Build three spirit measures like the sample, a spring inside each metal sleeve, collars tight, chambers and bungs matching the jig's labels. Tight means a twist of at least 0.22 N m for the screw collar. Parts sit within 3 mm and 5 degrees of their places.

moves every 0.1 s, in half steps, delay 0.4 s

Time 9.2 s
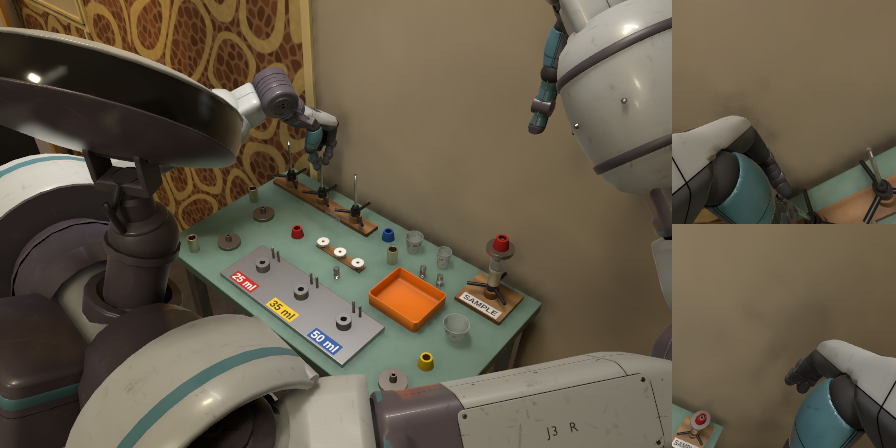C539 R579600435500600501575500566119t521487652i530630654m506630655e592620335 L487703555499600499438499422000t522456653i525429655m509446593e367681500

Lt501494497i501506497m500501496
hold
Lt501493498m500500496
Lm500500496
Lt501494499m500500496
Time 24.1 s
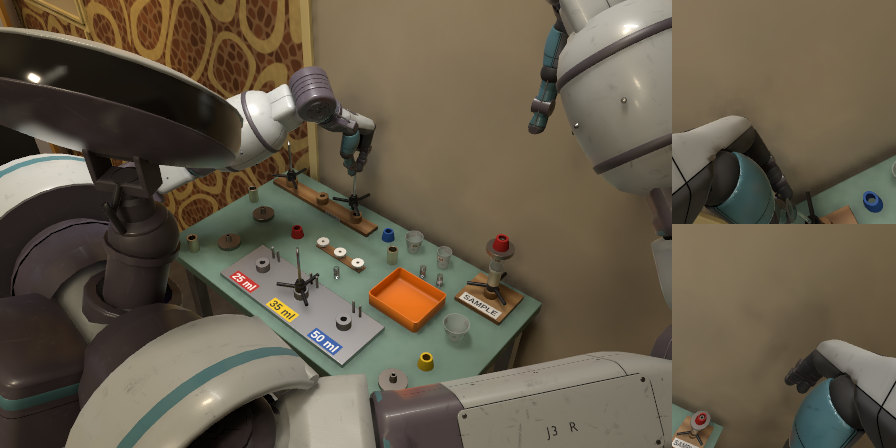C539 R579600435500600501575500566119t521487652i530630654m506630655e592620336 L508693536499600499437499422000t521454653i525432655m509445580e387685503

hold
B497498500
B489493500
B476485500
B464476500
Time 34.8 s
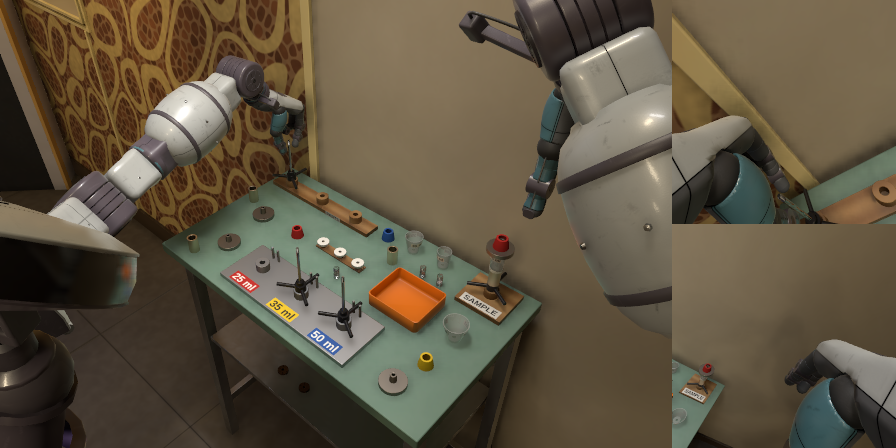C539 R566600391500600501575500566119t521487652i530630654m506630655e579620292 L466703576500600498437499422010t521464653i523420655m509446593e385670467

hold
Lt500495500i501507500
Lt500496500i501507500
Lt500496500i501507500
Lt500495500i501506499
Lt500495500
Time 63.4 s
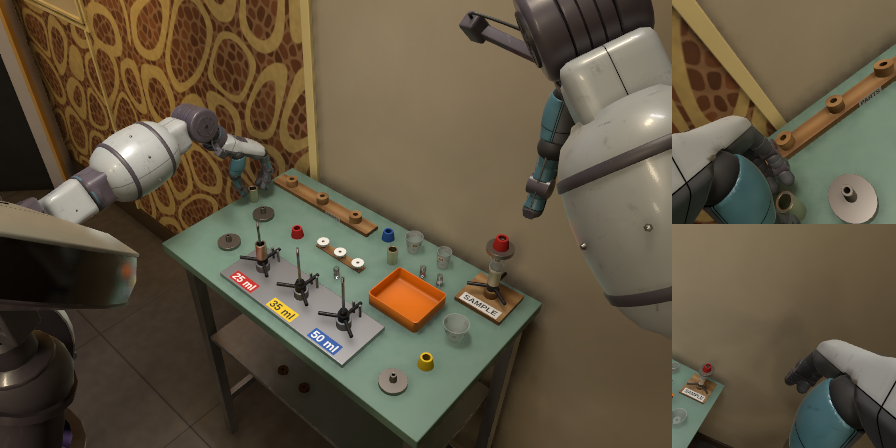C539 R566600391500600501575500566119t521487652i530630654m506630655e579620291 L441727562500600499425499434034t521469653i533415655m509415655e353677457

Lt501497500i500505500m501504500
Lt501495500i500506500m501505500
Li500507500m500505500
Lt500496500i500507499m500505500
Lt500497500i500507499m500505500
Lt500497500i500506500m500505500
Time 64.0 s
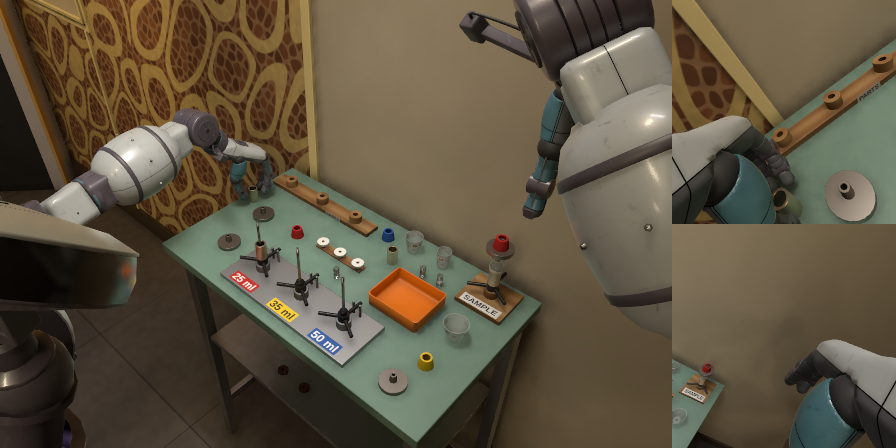C539 R566600391500600501575500566119t521487652i530630654m506630655e579620291 L441729562500600499425500434033t521469653i533416655m509416655e353678457

Lt500501500i500499500m500505500
Lt500498500i500500499m500501500
Lt500494499i499502499m500502499
Lt500494499i500502500m500500499
Li500502500m500502499
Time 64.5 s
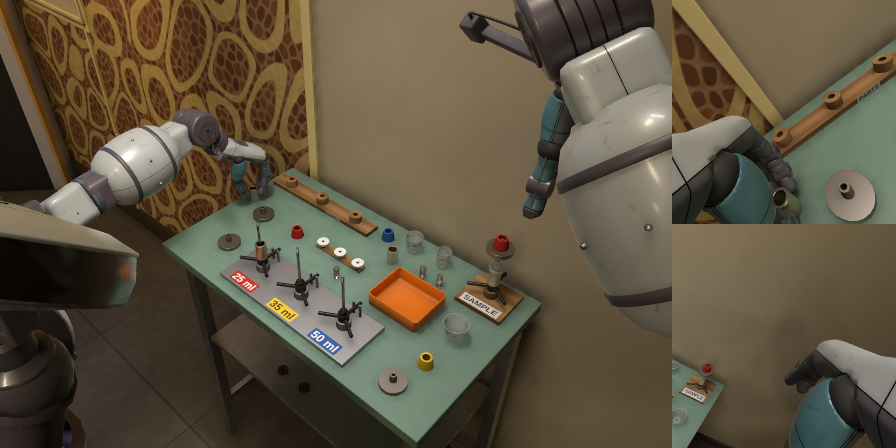C539 R566600391500600501575500566119t521487652i530630654m506630655e579620291 L441729562500600499425500434019t522464653i534426655m509423655e353678457

Lt500495499i500503500
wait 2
Li499502499
L500498497
L504478489
L511456475
L519436451
L528434427t501494499i500503499m499503499
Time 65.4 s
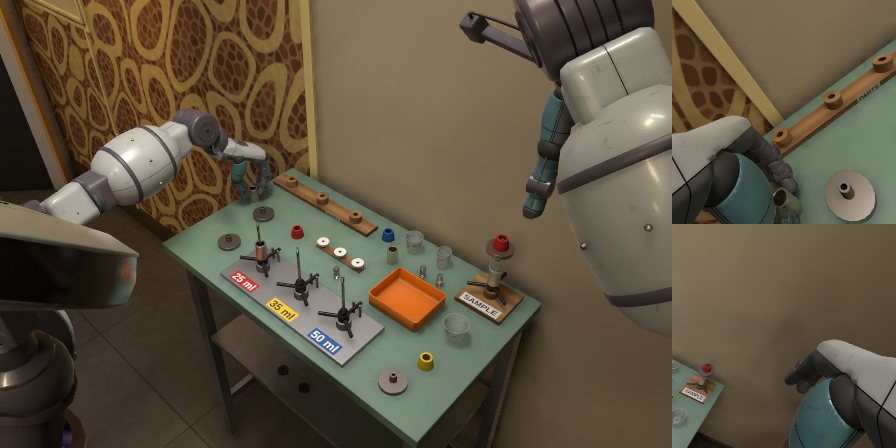C539 R566600391500600501575500566119t521487652i530630654m506630655e579620291 L441729562500600499425500434017t522463653i534427655m509424655e353678457

L535438411500500500500e452470493
L539442408
L539448406t500494498
L539450406
L538454404
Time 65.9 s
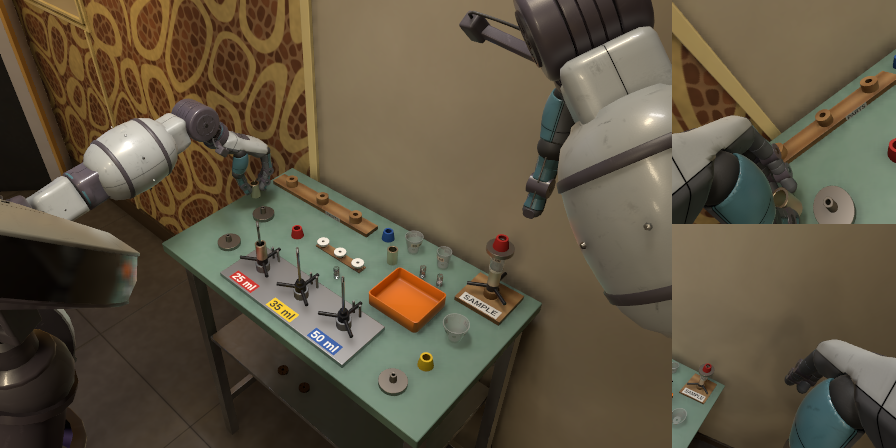C539 R566600391500600500575500566119t521487652i530630654m506630655e579620292 L445719553500600499425500434017t521463653i533427655m509424655e346674456

L539456403
L541456402
L541458402
L541460402
L541462402
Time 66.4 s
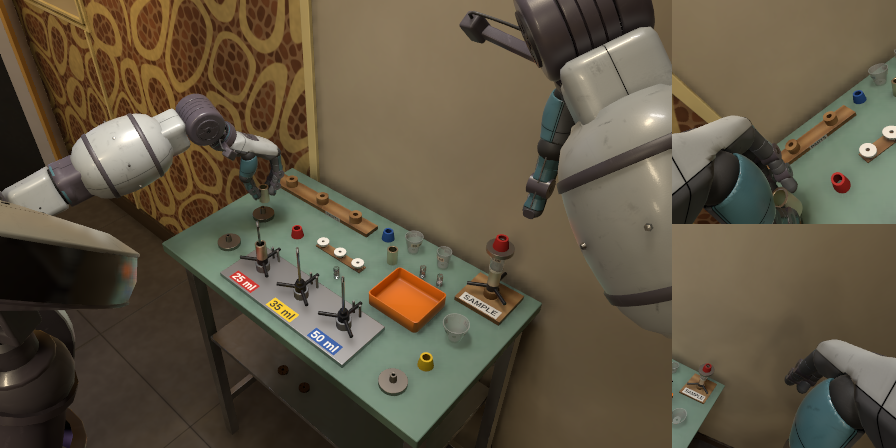C539 R566600391500600500575500566119t521487652i530630654m506630655e579620292 L453707532500600500425500434017t522462653i534427655m508424655e337668454

L542464400498500501500
L542466400
L544468399
L541470402
L535480411
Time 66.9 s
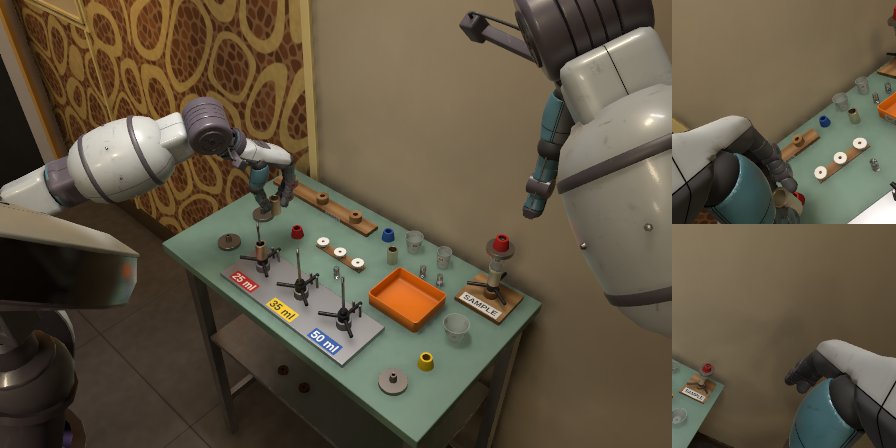C539 R566600391500600500575500566119t521487652i530630654m506630655e579620292 L463696507500600500425500434017t521462653i534427655m508424655e337666455

L530488426
L522498448
L514506467
L507506484
hold
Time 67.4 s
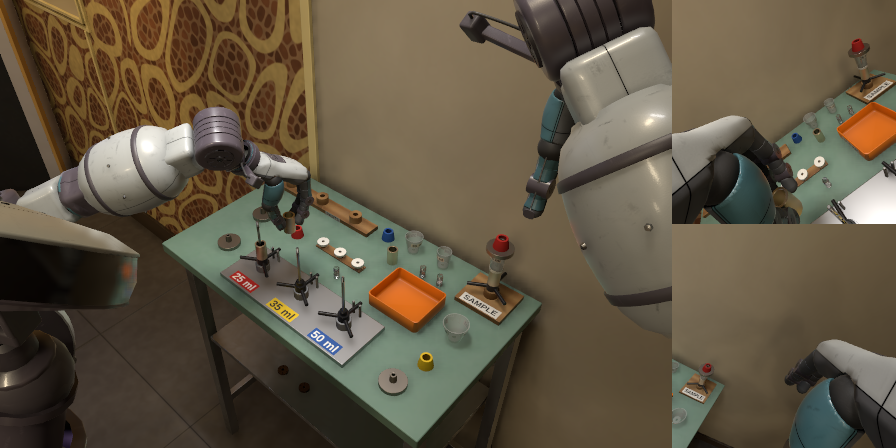C539 R566600391500600500575500566119t521487652i530630654m506630655e579620292 L474688480500600500425500434017t521462653i534427655m508424655e345671457

Li499504499
hold
hold
L500510500502500499500
L500522500503500497500
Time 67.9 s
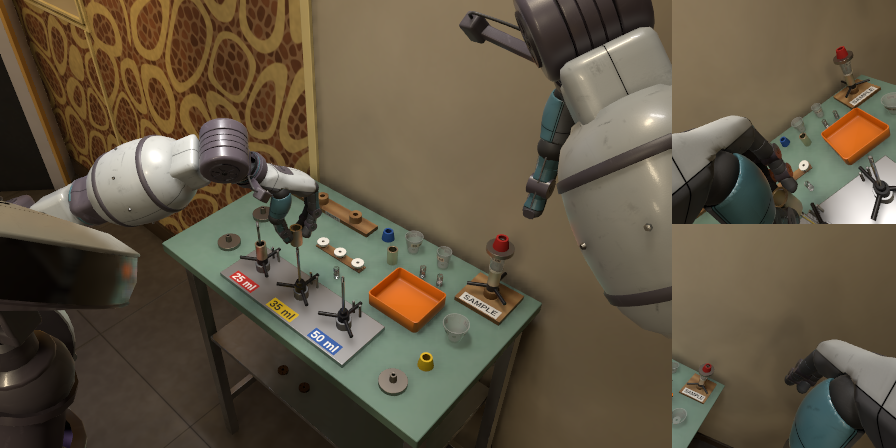C539 R566600391500600500575500566119t521487652i530630654m506630655e579620292 L477688471500600499425499434017t521462653i534427655m508424655e350674457

L499544498
L500560500
L500576500e479516484
L501582502e480516483
L498572501
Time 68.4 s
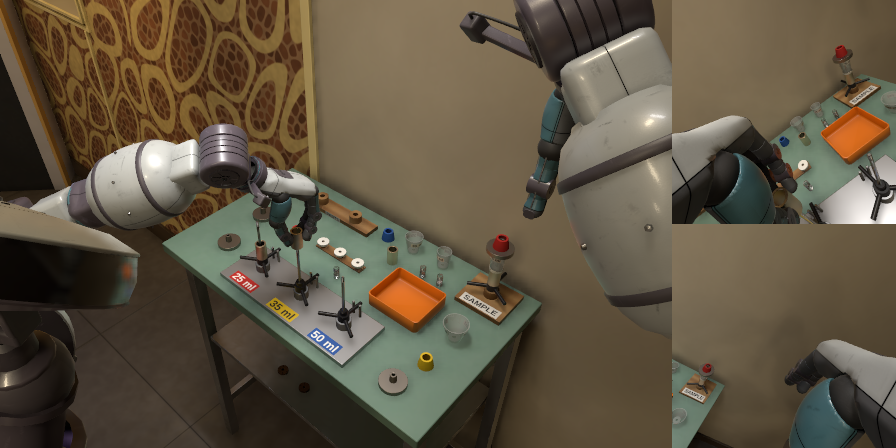C539 R566600391500600501575500566119t521487652i530630654m506630655e579620292 L477691471501600500425501434017t521462653i534427655m508424655e348675456

L500556500
L498536501
L500524500
L500510500
hold
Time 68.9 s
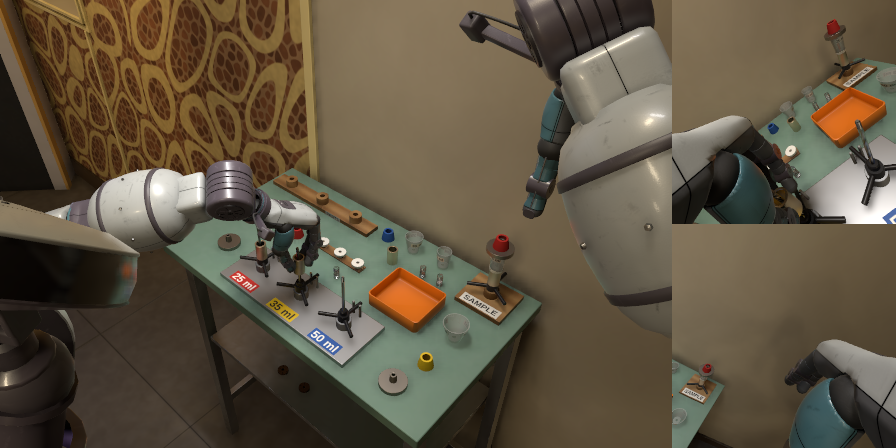C539 R566600391500600501575500566119t521487652i530630654m506630655e579620292 L477709472501600500425501434017t521462653i534427655m508424655e344679452

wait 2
L500500500
L500502500
L500506500
L500508500
L500510500
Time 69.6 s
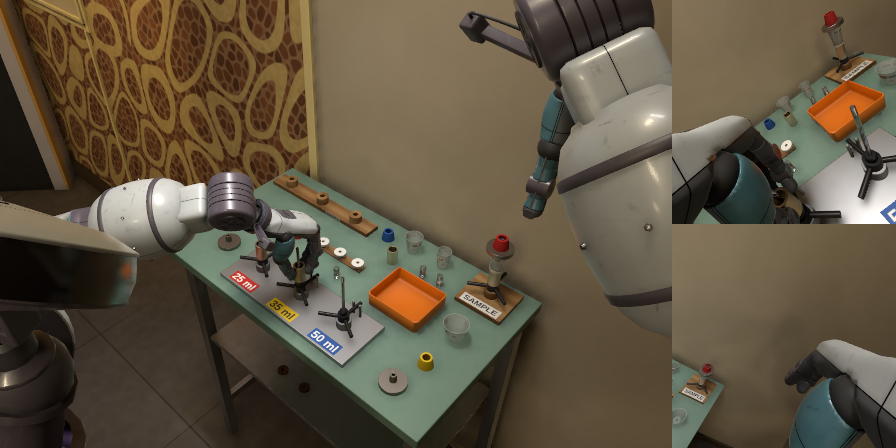C539 R566600391500600501575500566119t521487652i530630654m506630655e579620292 L477714471501600500425501434017t521462653i534427655m508424655e343681451

L500512500
L500512500
L500508500
hold
hold
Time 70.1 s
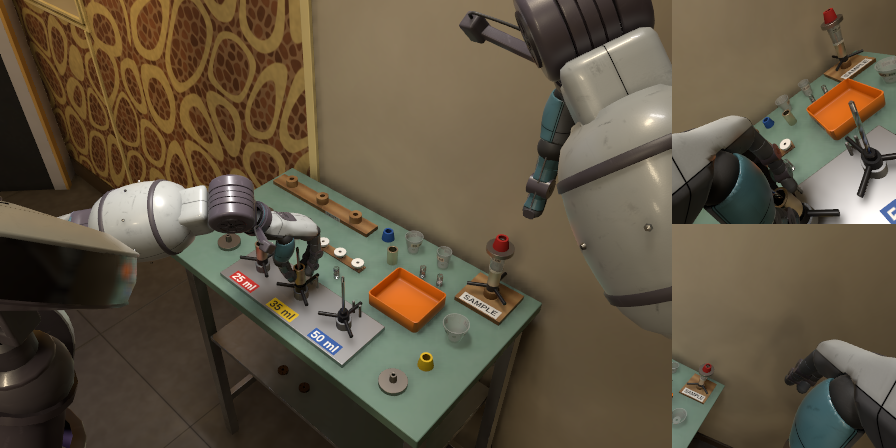C539 R566600391500600501575500566119t521487652i530630654m506630655e579620292 L477715472501600500425501434017t521462653i534427655m508424655e343681451

hold
Le496482508
Le492460519
Le491446523
Le492444522
Le494444521
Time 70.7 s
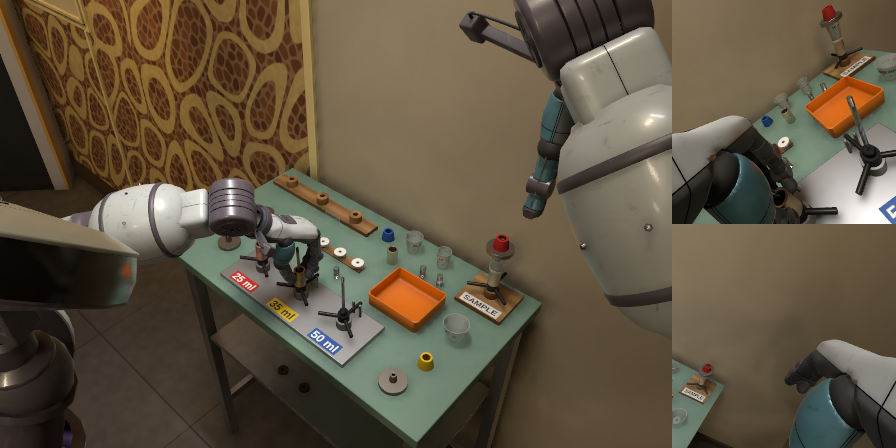C539 R566600391500600501575500566119t521487652i530630654m506630655e579620292 L477717471501600500425501434017t521462653i534427655m508424655e343682450

Le495448519
Le496454517
Le497456515
Le499458514
Le499460511
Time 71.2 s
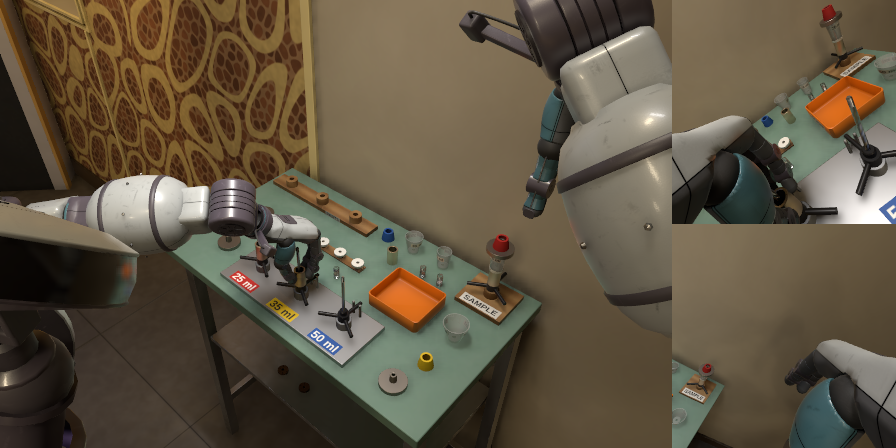C539 R566600391500600501575500566119t521487652i530630654m506630655e579619292 L477717472501600501425501434017t521463653i534427655m508424655e341670455

Le500462510
Le500464510
L500500500e500468510
Le502468509
Le504472507
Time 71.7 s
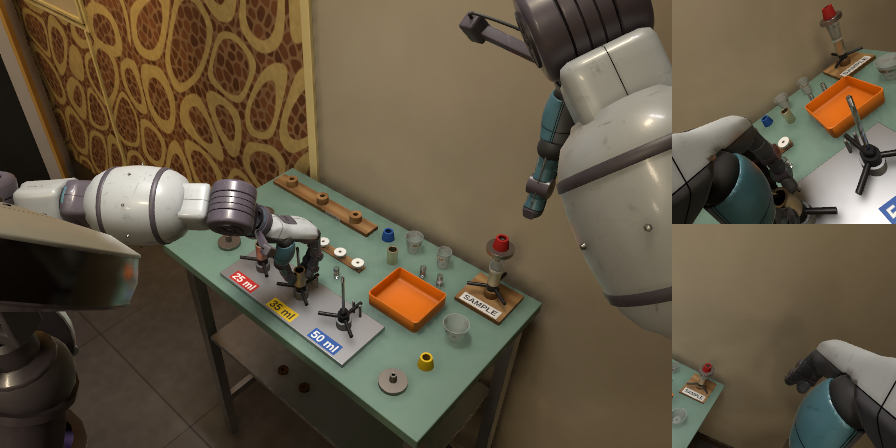C539 R566600391500600500575500566119t521487652i530630654m506630655e579620292 L477717471501600500425501434017t521463653i534427655m508424655e341659459

Le504470507
Le504472507
Le501470507
Le502474506
Le502476506
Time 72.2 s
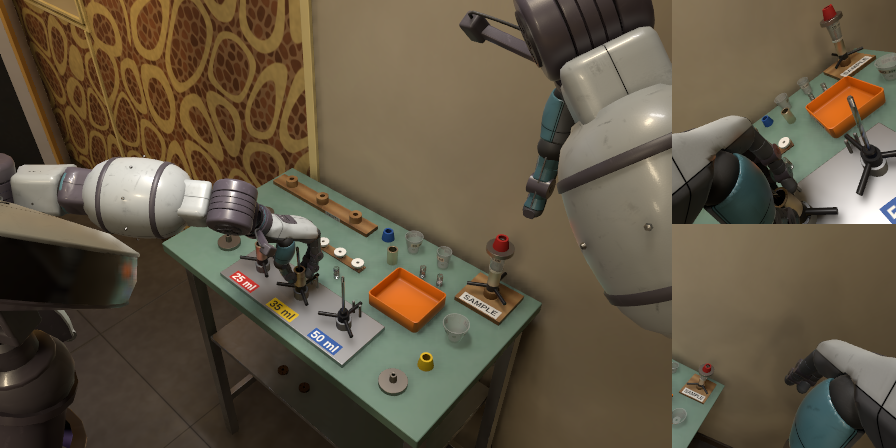C539 R566600391500600500575500566119t521487652i530630654m506630655e579619292 L477717472501600500425501434017t521463653i534427655m508424655e341651461

Le502474506
hold
hold
L500502500500500500500
hold
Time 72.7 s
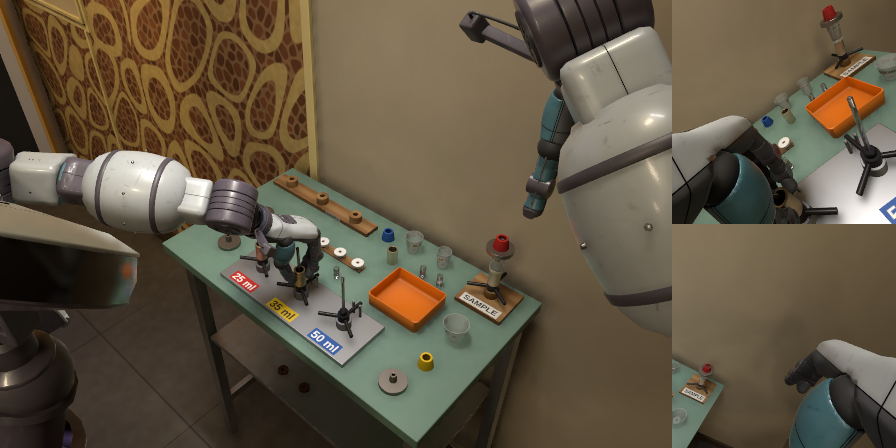C539 R566600391500600501575500566119t521487652i530630654m506630655e579619292 L477717472501600500425501434017t521463653i534427655m508424655e342644463

hold
hold
Lt500497499i499502499m500502499
L500502500t500499500i500501500m500501500
Lt500501500i500499500m500499500e501492502
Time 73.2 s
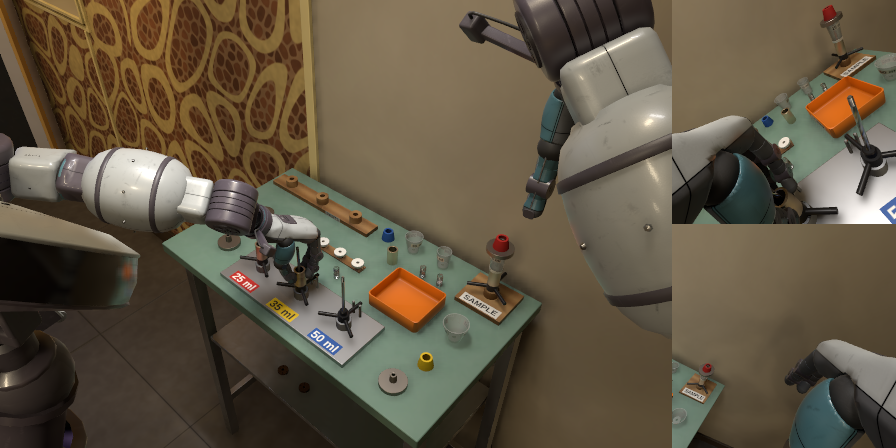C539 R566600391500600501575500566119t521487652i530630654m506630655e579620292 L477717472501600500425501434017t521463653i534427655m508424655e342643463

L500498500
L500496500t500501500i500498500m500498500
L500494500t500501500m500498500
L500474500t500504500i500496500m500496500
L500448500t500507500i500490500m500492500
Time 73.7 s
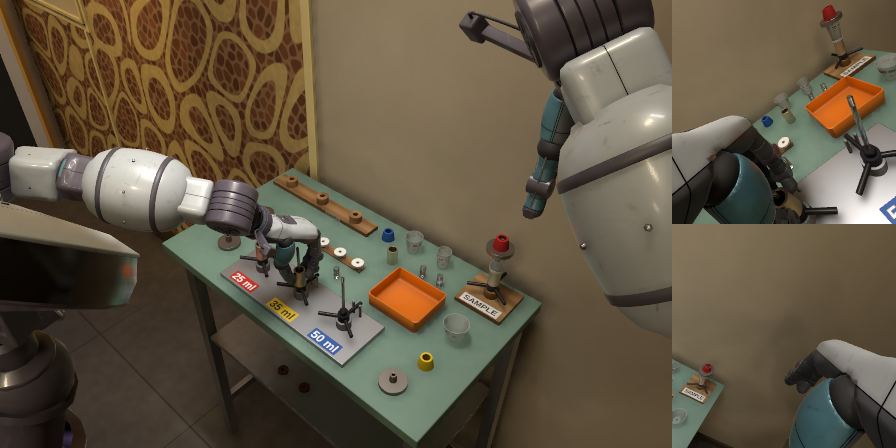C539 R566600391500600501575500566119t521487652i530630654m506630655e579620292 L477717472501600500425501434019t521464653i534426655m508424655e342642463

L500418500
L501402502500502500500t500503500
L514396507500510500500t500499500
L528406515498518501500
L542432525498528501500
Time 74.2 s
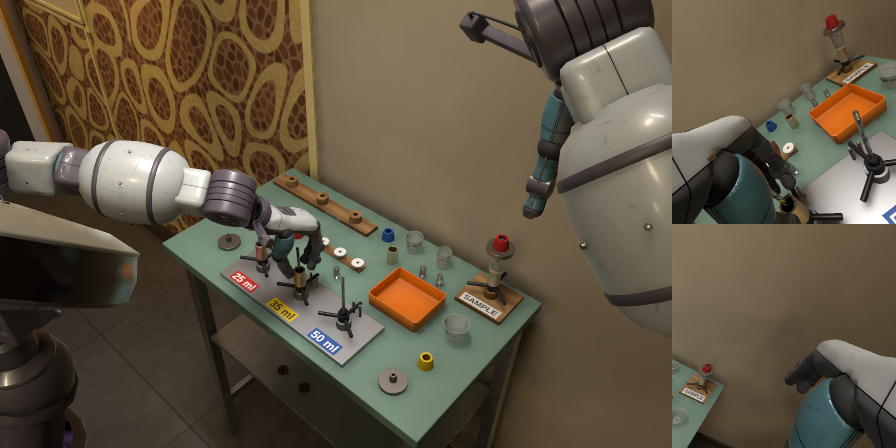C539 R566600391500600500575500566119t521487652i530630654m506630655e579620292 L477710472501600500425501434031t521469653i534419655m508417655e342640463

L551460533498534501500e537494516
L555486535500536500500e541496518
L555496535500536500500
L552508532500536500500
L554510534499536498500
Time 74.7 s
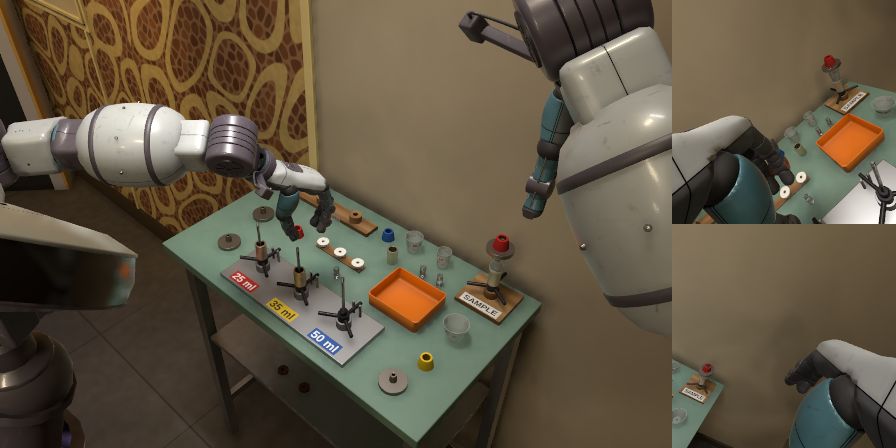C539 R566600390500600501575500566119t521487652i530630654m506630655e579620291 L482689474501600500418501443035t521470653i534415655m508415655e344636465

L554520534499536498500
L554524534499536498500
L554528534500536500500
L554532534500536500500
L554536531502536499500
